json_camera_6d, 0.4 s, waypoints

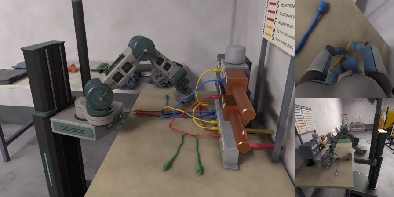R 220 12 1473, 24 38 89, 95 10 -30, 3, tips 0 -11 158, 32 0 158, 0 11 157, 23 0 98. Base. Camera 601, -2 -93 -38
{"arm": {"position": [0.220, 0.012, 1.473], "rotation": [0.205, -0.920, 0.336, 0.948, 0.101, -0.302], "gripper": 0.003, "thumb": [0.000, -0.011, 0.158], "index": [0.032, 0.000, 0.158], "middle": [0.000, 0.011, 0.157], "ring": [0.023, 0.000, 0.098]}, "base": [0.000, 0.000, 0.000]}

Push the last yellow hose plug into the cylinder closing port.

{"arm": {"position": [0.220, 0.011, 1.472], "rotation": [0.205, -0.920, 0.336, 0.948, 0.101, -0.302], "gripper": 0.000, "thumb": [0.000, -0.011, 0.158], "index": [0.026, 0.000, 0.158], "middle": [0.000, 0.004, 0.153], "ring": [0.023, 0.000, 0.099]}, "base": [0.000, 0.000, 0.000]}
